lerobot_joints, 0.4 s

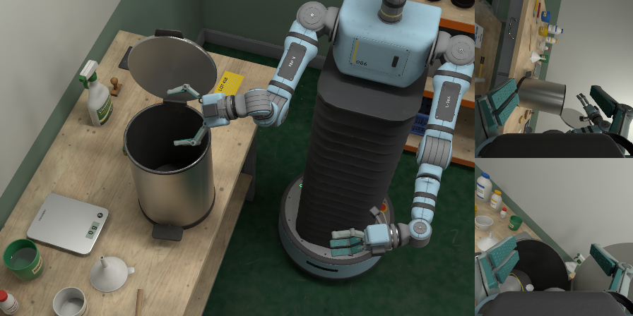R joints 62 8 89 -59 -97 -9, 514 -469 483, 28 -91 -30, -72 -41 57, 120. L joints 58 1 30 84 -69 10, 625 10 269, 36 -92 -12, 20 -5 98, 120. Torso joints 500. Camera 1411 8 1823, -52 -17 -84, -31 95 0
{"right_j1.pos": 61.9, "right_j2.pos": 8.3, "right_j3.pos": 89.5, "right_j4.pos": -58.6, "right_j5.pos": -97.1, "right_j6.pos": -8.8, "right_grip.pos": 100, "left_j1.pos": 57.8, "left_j2.pos": 1.2, "left_j3.pos": 29.8, "left_j4.pos": 84.3, "left_j5.pos": -69.4, "left_j6.pos": 9.8, "left_grip.pos": 100, "t1.pos": 500.2}

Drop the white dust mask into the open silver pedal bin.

{"right_j1.pos": 61.5, "right_j2.pos": 8.3, "right_j3.pos": 90.0, "right_j4.pos": -58.2, "right_j5.pos": -96.0, "right_j6.pos": -8.4, "right_grip.pos": 100, "left_j1.pos": 58.1, "left_j2.pos": 1.2, "left_j3.pos": 29.1, "left_j4.pos": 84.4, "left_j5.pos": -69.4, "left_j6.pos": 9.4, "left_grip.pos": 100, "t1.pos": 500.2}
